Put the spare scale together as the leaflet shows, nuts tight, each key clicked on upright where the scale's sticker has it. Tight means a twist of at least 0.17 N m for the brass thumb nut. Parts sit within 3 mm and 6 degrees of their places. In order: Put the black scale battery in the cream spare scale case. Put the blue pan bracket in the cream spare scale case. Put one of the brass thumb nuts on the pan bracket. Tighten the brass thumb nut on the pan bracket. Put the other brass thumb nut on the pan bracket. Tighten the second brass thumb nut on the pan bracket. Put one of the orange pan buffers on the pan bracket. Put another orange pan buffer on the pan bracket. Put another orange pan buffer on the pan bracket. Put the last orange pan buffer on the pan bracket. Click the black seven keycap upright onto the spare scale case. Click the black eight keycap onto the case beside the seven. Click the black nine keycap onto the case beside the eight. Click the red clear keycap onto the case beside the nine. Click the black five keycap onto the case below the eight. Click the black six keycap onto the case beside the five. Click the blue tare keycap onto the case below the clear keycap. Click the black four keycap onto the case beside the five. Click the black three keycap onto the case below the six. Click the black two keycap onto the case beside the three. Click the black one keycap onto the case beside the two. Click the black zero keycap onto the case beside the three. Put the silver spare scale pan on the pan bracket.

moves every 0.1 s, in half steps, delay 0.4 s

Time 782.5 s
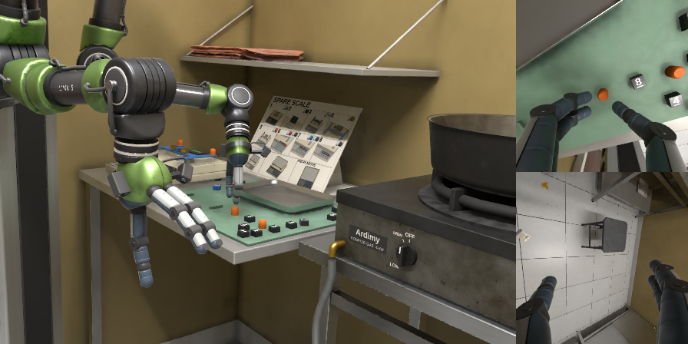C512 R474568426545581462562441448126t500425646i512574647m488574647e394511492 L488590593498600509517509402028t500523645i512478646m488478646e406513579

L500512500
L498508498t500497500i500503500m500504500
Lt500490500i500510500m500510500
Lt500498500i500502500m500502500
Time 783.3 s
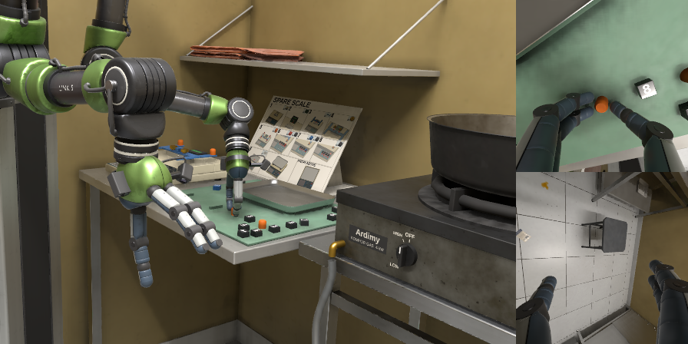C512 R474568426545581462562441448126t500425646i512574647m488574647e394511492 L488597594499600509516509402018t500518645i512483646m488483647e408513580

hold
Lt500495498i500504499m500504499
Lt500491496i500507497m500507497
L498496500t500490496m500507497
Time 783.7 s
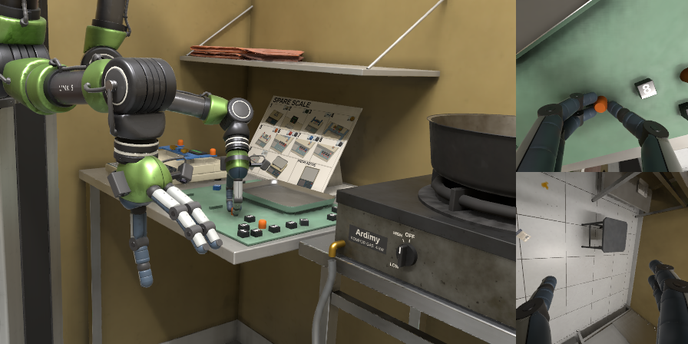C512 R474568426545581462562441448126t500425646i512574647m488574647e394511492 L488598594499600509516509402013t500515645i512485646m488486647e408513580

L496474503500498500500i500508497m500508497
L491452511500492500500i500507498
L478436533500476500500
L464432562500458500500
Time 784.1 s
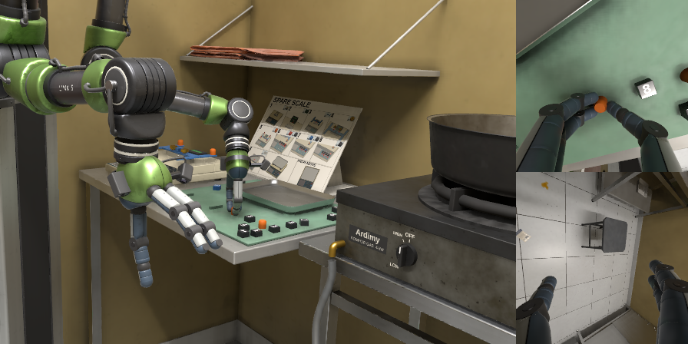C512 R474568426545581462562441448126t500425646i512574647m488574647e394511492 L488598594499600509516509402010t500514644i512487646m488487646e408513580

L442438596500434500500
L424444624500414500500
L405456643500400502500
L396464656502394502500
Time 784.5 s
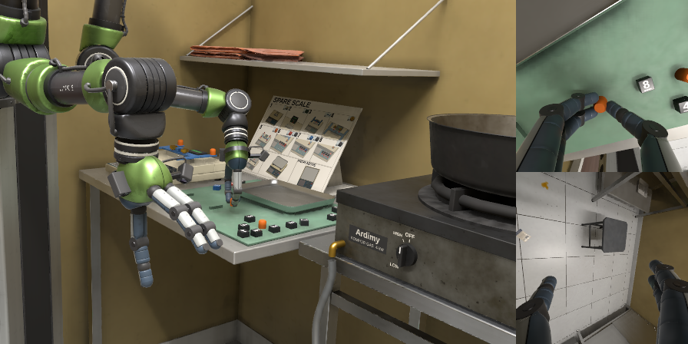C512 R474568426545581462562441448126t500425646i512574647m488574647e394511492 L486590597498600508526508404009t500513644i512487646m488488646e405512577

L389468660502390502500
L391466660502390502500
L392464658502388502500
L393464660502388502500
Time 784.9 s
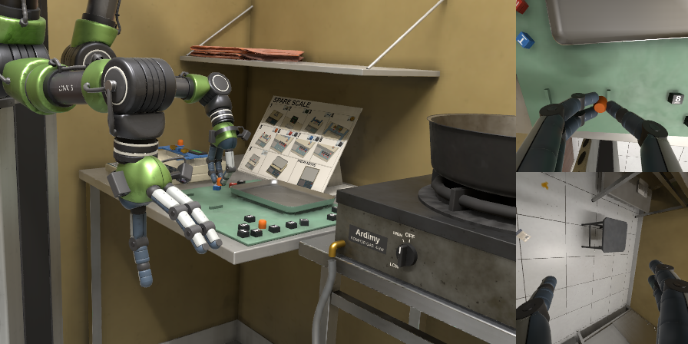C512 R474568426545581462562441448126t500425646i512574647m488574647e394511492 L475582614495600506562507422009t500513644i512487646m488488646e404511569

L391468662502388502500
L389470665502388502500
L387474663502388502500
L387476661502388502500
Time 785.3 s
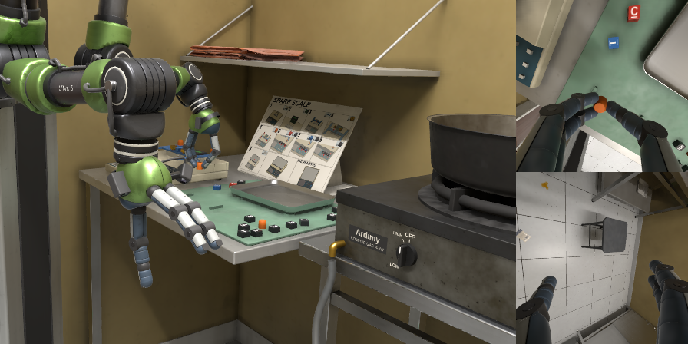C512 R474568426545581462562441448126t500425646i512574647m488574647e394511492 L459577638493600501595507469009t500513644i512487646m488488646e414511563

L387480661502388502500
L387482661502388502500
L387486663502388502500
L389488665502388502500
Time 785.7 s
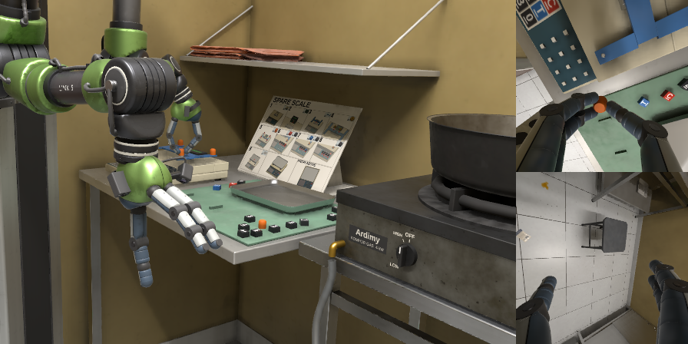C512 R474568426545581462562441448126t500425646i512574647m488574647e394511492 L442573663493600496596508527009t500513644i512487646m488488646e423514572

L397496660502394502500
L407504650504402502500
L427512620504422502500
L445516586504442502500
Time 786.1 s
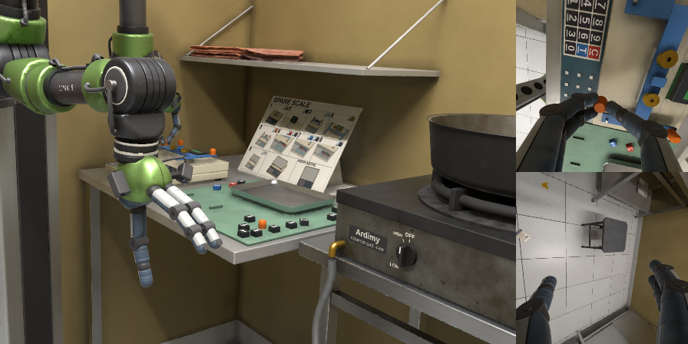C512 R474568426545581462562441448126t500425646i512574647m488574647e394511492 L425571687496600492564509576009t500513644i512487646m488488646e424515590

L465518552502464502500
L478516528502480502500
L488514513
L494510503
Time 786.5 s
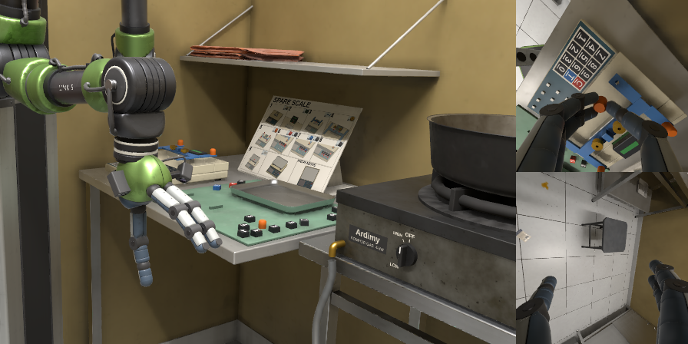C512 R474567426545581462562441448126t500425646i512574647m488574647e394511492 L410572710500600491517509598009t500513644i512487646m488488646e420511613

L496506501
L498504500
hold
L500500498
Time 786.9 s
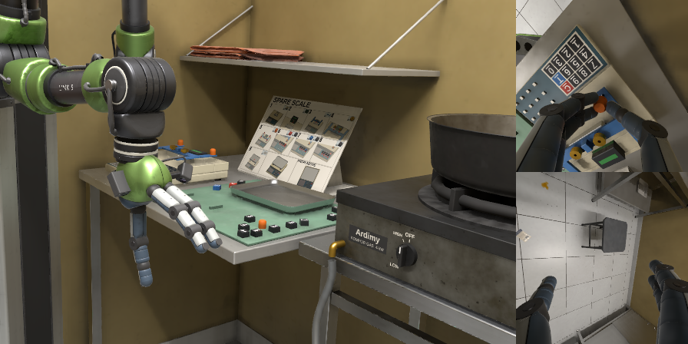C512 R474568426545581462562441448126t500425646i512574647m488574647e394511492 L407575714500600491508509599009t500513644i512487646m488488646e419509616

hold
hold
hold
hold
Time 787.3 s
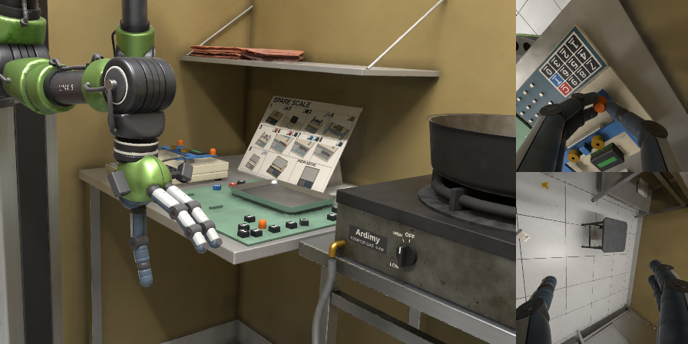C512 R474567426545581462562441448126t500425646i512574647m488574647e394511492 L407575714500600491508509599009t500513644i512487646m488488646e419509616

L500498496
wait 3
Li500508497
L499502496
L499508496
L497512496
L498514498
L498512498
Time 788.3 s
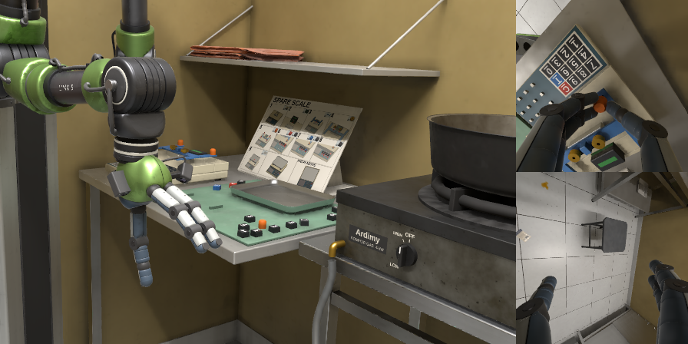C512 R474568426545581462562441448126t500425646i512574647m488574647e394511492 L408575714500600491508509599009t500513644i512487646m488488646e419509616

L498512498
L500512496
hold
L500510496
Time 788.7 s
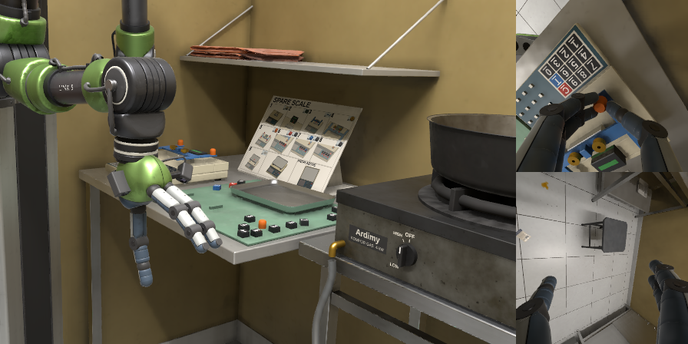C512 R474567426545581462562441448126t500425646i512574647m488574647e394511492 L407577713500600491508509599009t500513644i512487646m488488646e419509616

L498500498
hold
L498494498
hold
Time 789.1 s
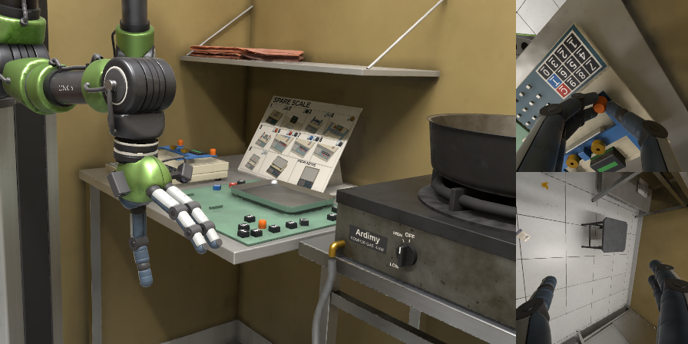C512 R474568426545581462562441448126t500425646i512574647m488574647e394511492 L407578714499600492508508599009t500513644i512487646m488488646e419509616

hold
hold
Lt500495498i500505498m500504498
Lt500499500i500501500m500501500
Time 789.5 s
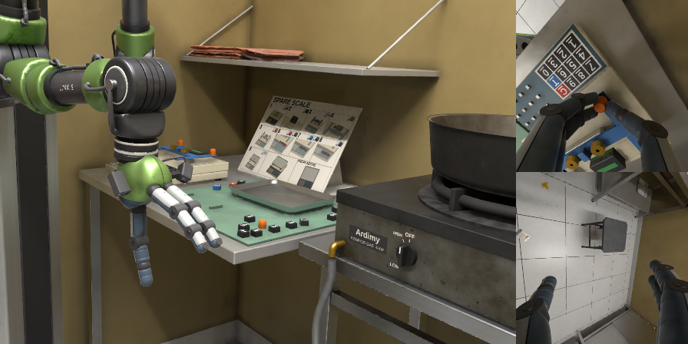C512 R474567426545581462562441448126t500425646i512574647m488574647e394511492 L407578714500600491508509599009t500513644i512487646m488488646e419509616

Lt500501500i500499500m500499500
L500498496t500502500i500497500m500497500
Lt500503500i500496500m500496500
Lt500505500i500494500m500493500
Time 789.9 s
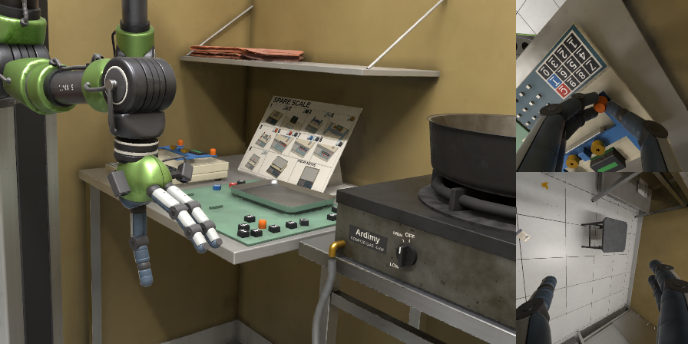C512 R474567426545581462562441448126t500425646i512574647m488574647e394511492 L407578714500600491508509599009t500514645i512487646m488488646e419509616

Lt500506500i500495500m500494500
Lt500504500
Li500498500
hold
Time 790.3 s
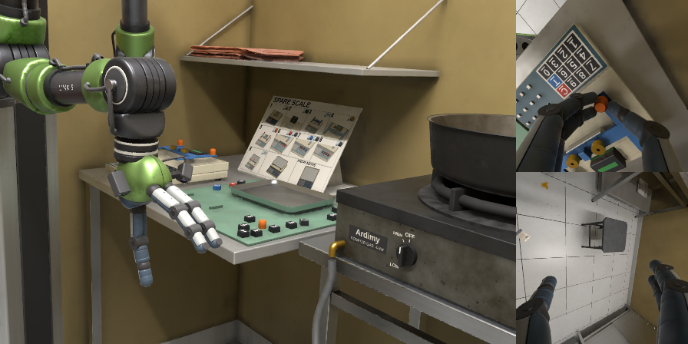C512 R474567426545581462562441448126t500425646i512574647m488574647e394511492 L407578713500600491508509599016t500517645i512484646m488485646e419509616

L499490496t500502500i500498500m500498500
L501468492500502500500
L508450481500508500500
L525446461502524500500
L547456431500544500500
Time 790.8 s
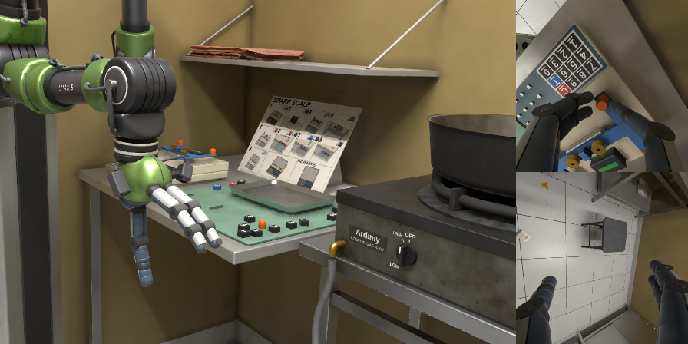C512 R474567426545581462562441448126t500425646i512574647m488574647e394511492 L407578713500600491508509599026t500522645i512479646m488479646e419509616

L573472398500566500500
L593484371500582500500
L605492350500594498500
L613498337498598498500
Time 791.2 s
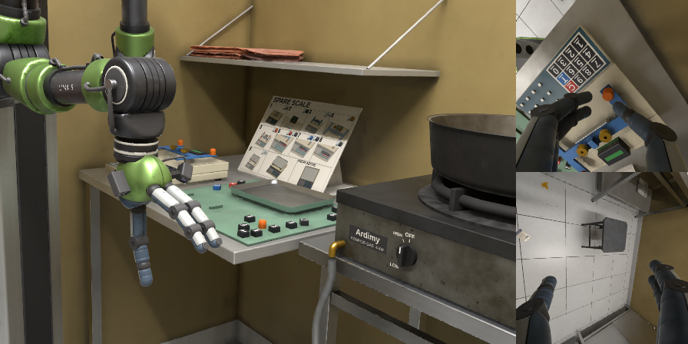C512 R474567426545581462562441448126t500425646i512574647m488574647e394511492 L409571710499600492514508599029t500524645i512478646m488478646e420510613

L614500333498602498500
L613504335498602498500
L609508340498602498500
L604512344498602498500
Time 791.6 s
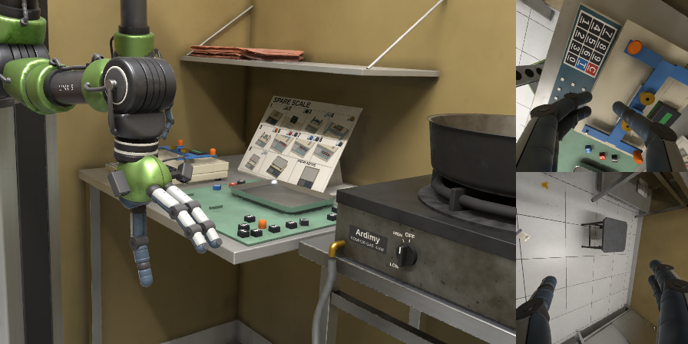C512 R474568426545581462562441448126t500425646i512574647m488574647e394511492 L425569688495600494559508580029t500524645i512478646m488478646e424515592

L602510343496602498500
L604510342496602500500
L607512338496602500500
L607514336498602498500
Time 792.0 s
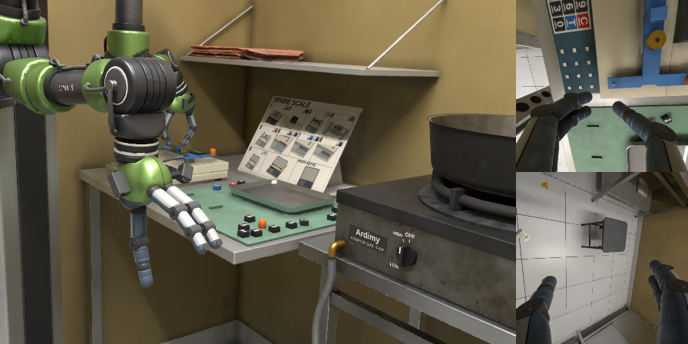C512 R474568426545581462562441448126t500425646i512574647m488574647e394511492 L443570664492600497592509539029t500524645i512478646m488478646e423514573

L605518334498600498500
L606520332498600498500
L608522330496600500500
L608524332496600500500
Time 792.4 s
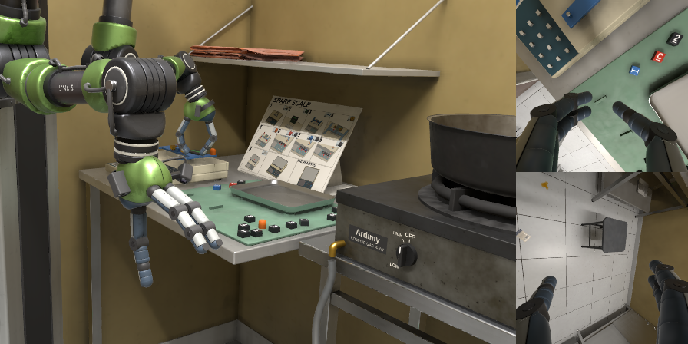C512 R474568426545581462562441448126t500425646i512574647m488574647e394511492 L457571643490600500599510492029t500524645i512478646m488478646e417512564

L605524336496600498500
L603524338496600498500
L601526337496600498500
L601530339498598498500
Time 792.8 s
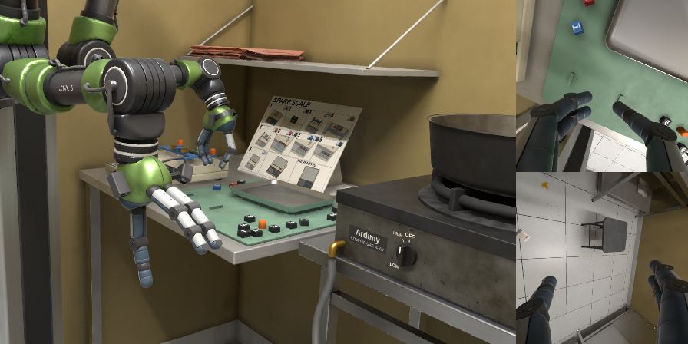C512 R474568425545581462562441448126t500425646i512574647m488574647e394511492 L476574614492599506577510437029t500524645i512478646m488478646e402510566

L595538351498592498500
L583544371496580500500
L563542399496562500500
L543534427496544500500
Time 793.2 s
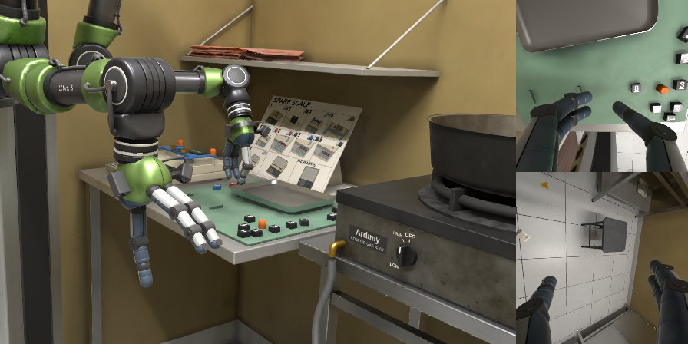C512 R474568426545581462562441448126t500425646i512574647m488574647e394511492 L492578590496600509535510407029t500524645i512478646m488478646e405513581

L526526453498528500500
L514520471498516498500
L506516487
L503512494
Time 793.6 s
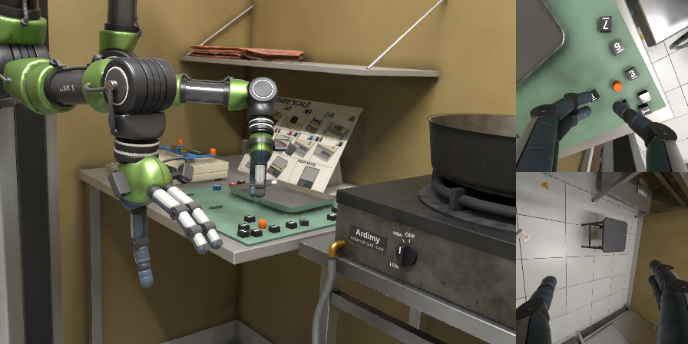C512 R475568426545581462562441448126t500425646i512574647m488574647e394511492 L504585572499600509499509400029t500524645i512478646m488478646e419515585

L500508500
hold
hold
hold
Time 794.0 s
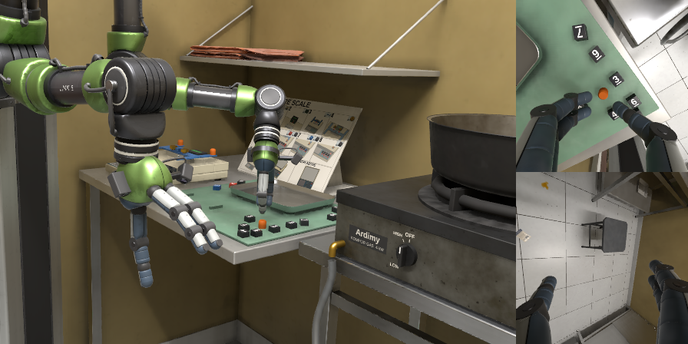C512 R474568426545581462562441448126t500425646i512574647m488574647e394511492 L506587569500600509492509401029t500524645i512478646m488478646e421515585

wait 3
L498500502
L498500504
hold
hold
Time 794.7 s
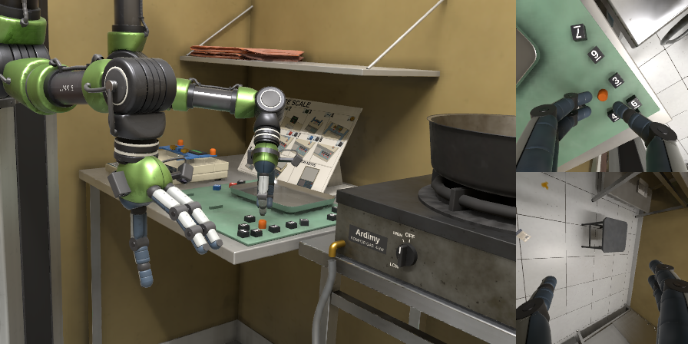C512 R474568426545581462562441448126t500425646i512574647m488574647e394511492 L506588569501600508492508401029t500524645i512478646m488478646e422515585

hold
L498516500500502500500
L498530498
L498540498
L498538498
L500532500
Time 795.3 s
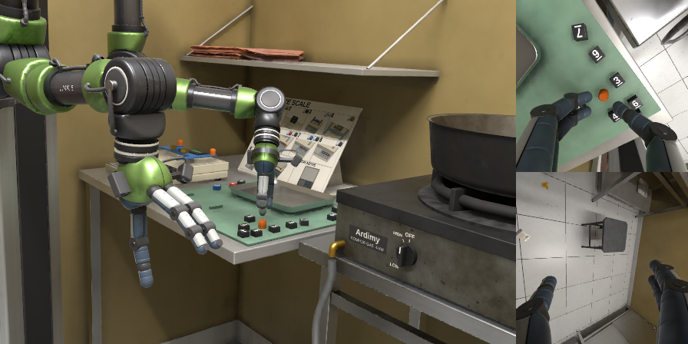C512 R474568426545581462562441448126t500425646i512574647m488574647e394511492 L506588569501600508492508401029t500524645i512478646m488478646e422515585

L500524502500500500500
L500516502
L498510502
L498508500
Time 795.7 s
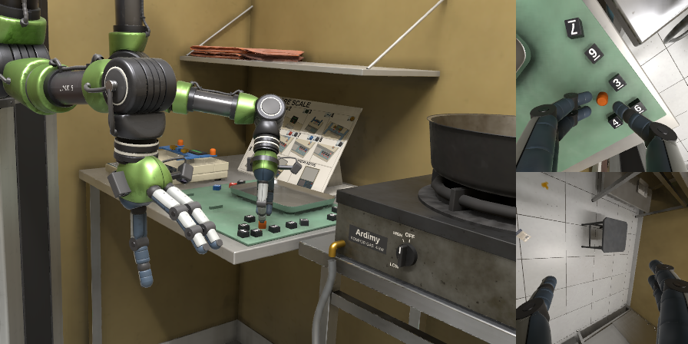C512 R474568426545581462562441448126t500425646i512574647m488574647e394511492 L506594569500600508491508401029t500524645i512478646m488478646e423515585

Lt500497500i500504500m500504500
Lt500490500i500510500m500510500
Lt500498500i500502500m500502500
L498500500t500499500i500502500m500502500
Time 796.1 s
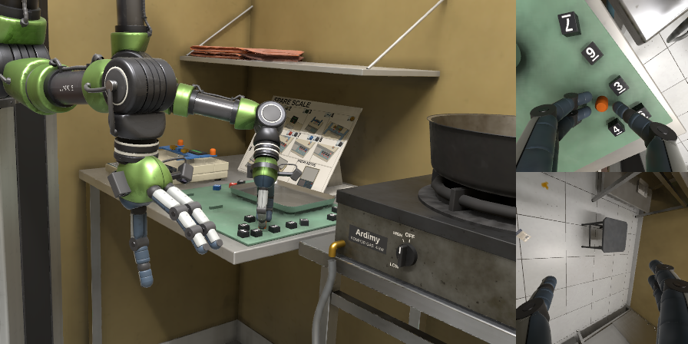C512 R474568426545581462562441448126t500425646i512574647m488574647e394511492 L506597569500600508491508401029t500524645i512478646m488478646e424515585

Lt500496500i500504500m500504500
Lt500496500
Lt500496500
Lt500499500i500501500m500501500
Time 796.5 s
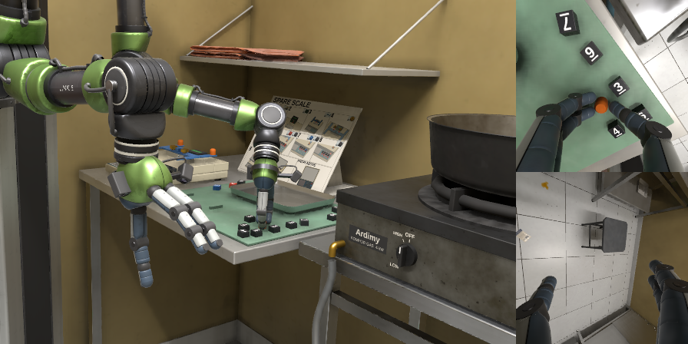C512 R474568426545581462562441448126t500425646i512574647m488574647e394511492 L506597569500600508491508401017t500518645i512484646m488484646e425515585

Lt500496498i500502498m500503498
Lt500494497i500504498m500505498
L498496502t500494497
L496474503t500494498i500504499m500506498
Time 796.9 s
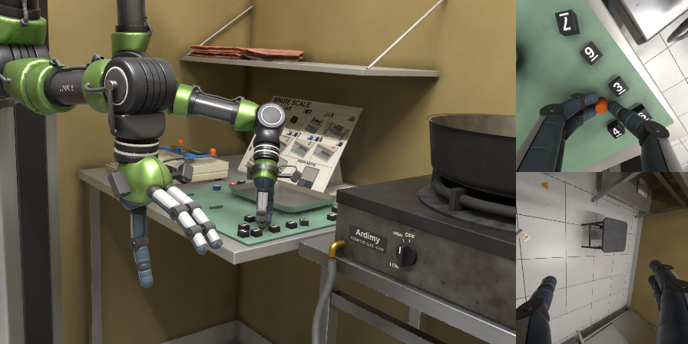C512 R474568426545581462562441448126t500425646i512574647m488574647e394511492 L506597569500600508491508401013t500516645i512487647m488486647e425515585

L491450509500496500500t500495499
L474434529500486500500
L457432557500474500500
L435438597500460500500
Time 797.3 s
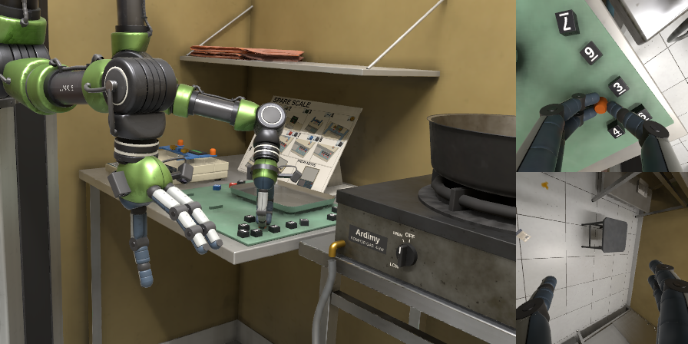C512 R474568426545581462562441448126t500425646i512574647m488574647e394511492 L506597569500600508491508401010t500514644i512488646m488486646e425515585

L422444627500448500500t500493497i500504498m500508497
L411456648502440500500t500492497i500505498
L406466658502434500500t500491497m500509497
L403470659502432502500
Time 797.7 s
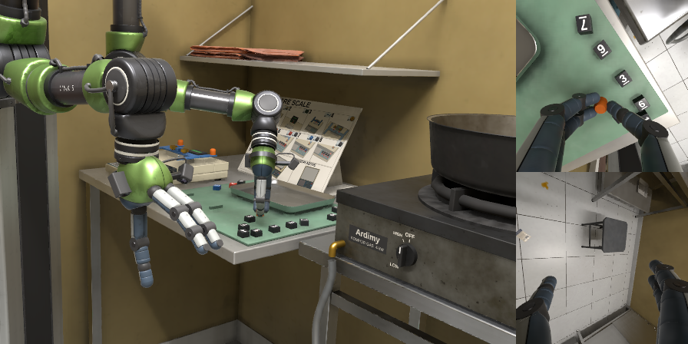C512 R474568426545581462562441448126t500425646i512574647m488574647e394511492 L503589573500600508496508400010t500514645i512488646m488486646e419515585

L403468659502432502500t500492497
L404468657502432502500
L402468655502432502500
L400468657502430502500
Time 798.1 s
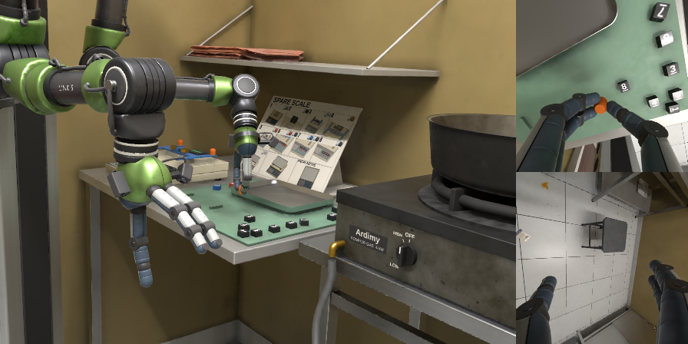C512 R474568426545581462562441448126t500425646i512574647m488574647e394511492 L491582593498600507525507403009t500514644i512489645m488486646e406513579

L400466659504430502500
L399466665504430502500
L398468669504432502500
L398470673502432502500
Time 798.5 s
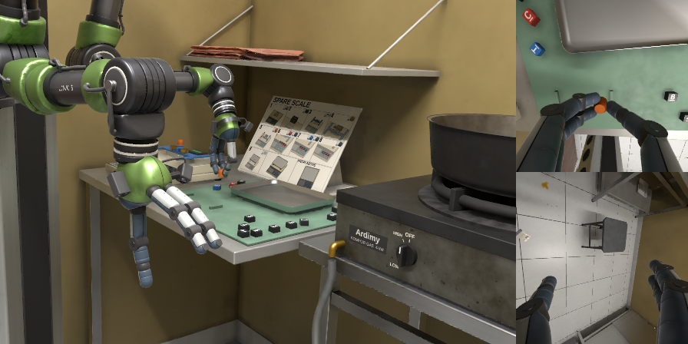C512 R474568426545581462562441448126t500425646i512574647m488574647e394511492 L474576620495600505561507421009t500514645i512489645m488487646e409512567

L396474670502432502500
L400486657502436502500
L408498636502442502500
L429510604502454502500
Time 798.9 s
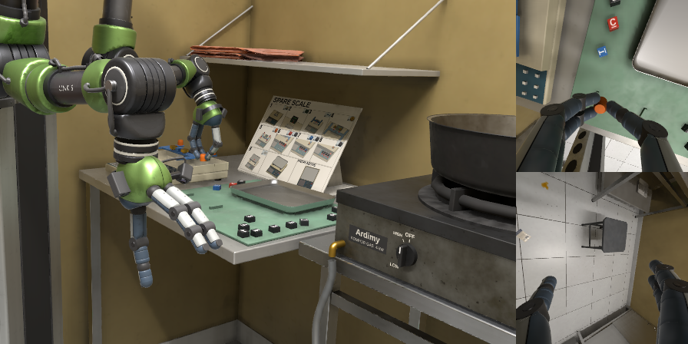C512 R474568426545581462562441448126t500425646i512574647m488574647e394511492 L459571645493600503585507449009t500514645i512489645m488487646e420514572

L448516574502466502500
L470520545
L485522526502488500500t500494497i500504499m500508497
L493520511t500495498i500502500m500507498
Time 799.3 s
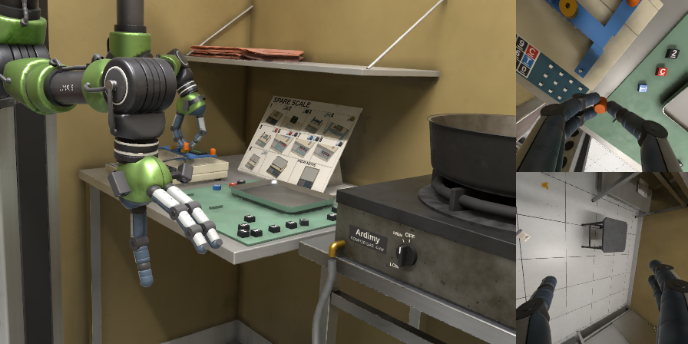C512 R474568426545581462562441448126t500425646i512574647m488574647e394511492 L444569668492600501598508480009t500514645i512489645m488487646e424515587

L498516504
L500510498i500503499
L500506498
L500504498
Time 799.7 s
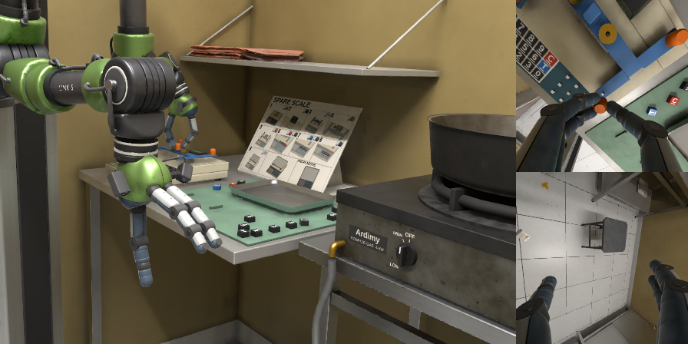C512 R474568426545581462562441448126t500425646i512574647m488574647e394511492 L439573676492600500599508491009t500514644i512489646m488487646e424515591

hold
hold
hold
hold
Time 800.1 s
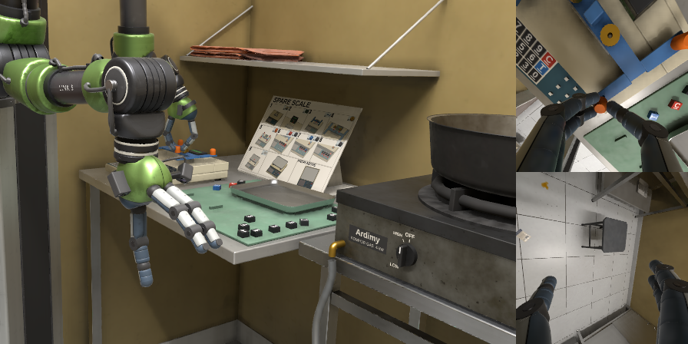C512 R474568426545581462562441448126t500425646i512574647m488574647e394511492 L439574676492600500599508492010t500514644i512488646m488487647e424515591

hold
L500498498
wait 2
L500502498
L500506500
L502512500
L502514502
L502516502
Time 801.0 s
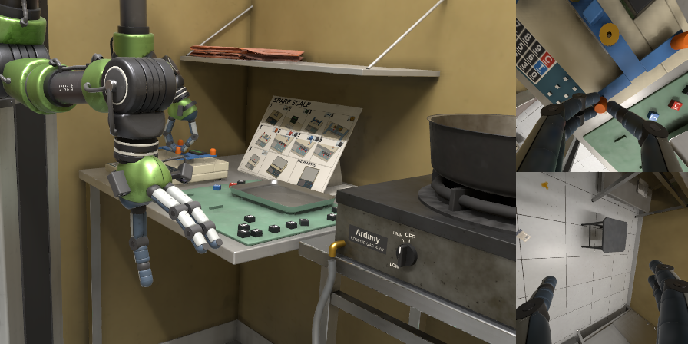C512 R474568426545581462562441448126t500425646i512574647m488574647e394511492 L440575676492600500599508492010t500514644i512488646m488487647e424515591

L500516502
L500516500
L498514500
L500512500t500494498m500508497
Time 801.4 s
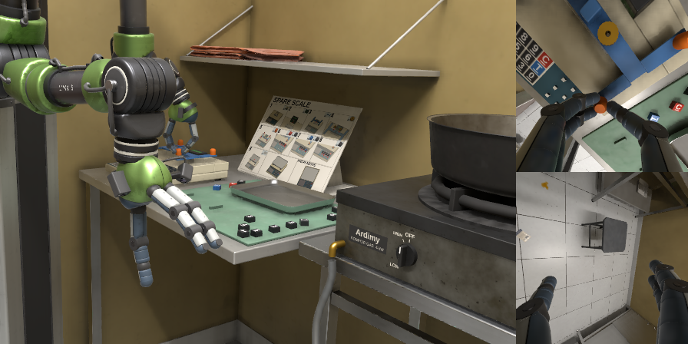C512 R474568426545581462562441448126t500425646i512574647m488574647e394511492 L440577676492600500599508492010t500514644i512488646m488487647e424515591

Lt500495498m500507497
L500502500
Lt500494498i500504499m500508497
Lt500493497m500509496
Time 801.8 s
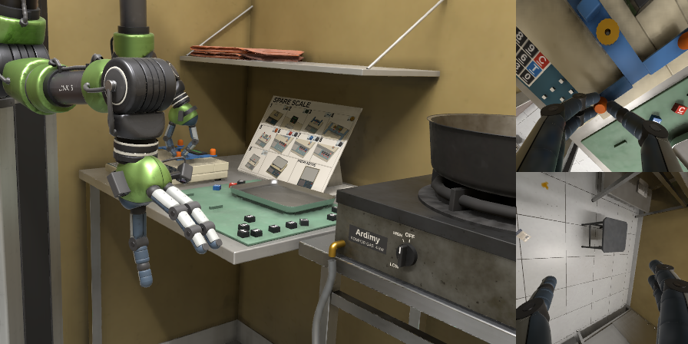C512 R474568426545581462562441448126t500425646i512574647m488574647e394511492 L440579676492600500599508492010t500514644i512489646m488487647e424515592

Lt500492497i500505498m500510496
Lt500495499i500503499m500506498
Lt500499500i500501500m500501500
Lt500501500i500499500m500499500
Lt500503500i500497500m500498500
Lt500504500i500496500m500497500
Lt500506500i500493500m500495500
Li500493500m500494500
Lt500505501m500496500
L500492498t500506501i500496500m500497500
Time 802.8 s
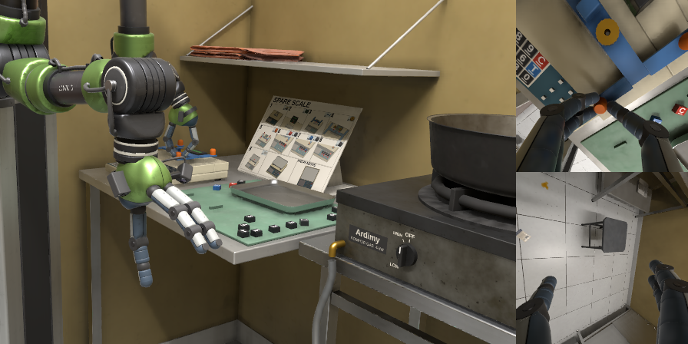C512 R474568426545581462562441448126t500425646i512574647m488574647e394511492 L440579677492600500599508492013t500516645i512487646m488484646e424515592

L503470492500502500500t500503501i500497501m500498500
L510452481500506500500
L533448462500514500500
L558460437500524500500
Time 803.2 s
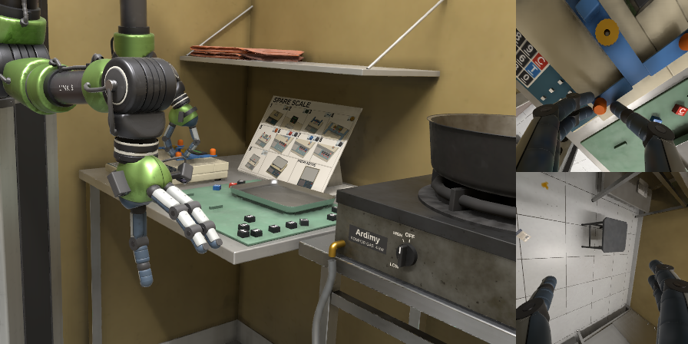C512 R474568426545581462562441448126t500425646i512574647m488574647e394511492 L440579677492600500599508492024t500521645i512480646m488479646e424515592

L588476406500536498500
L610488381498546498500
L624498364499552496500
L630506359497556496500
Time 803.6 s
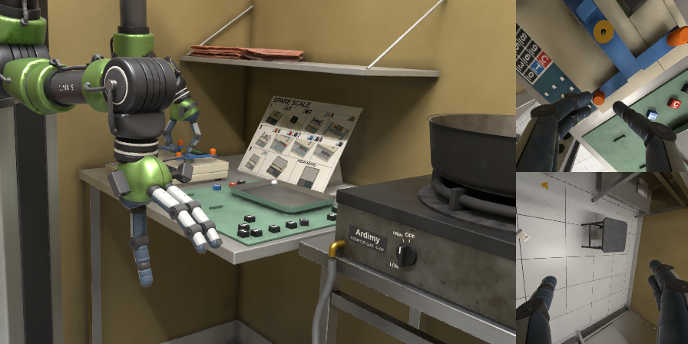C512 R474567426545581462562441448126t500425646i512574647m488574647e394511492 L443573674492600501599508488029t500524646i512478647m488478646e424515588

L633514357497556496500
L633520357497556496500
L633522355497556494500
L631522355497556494500
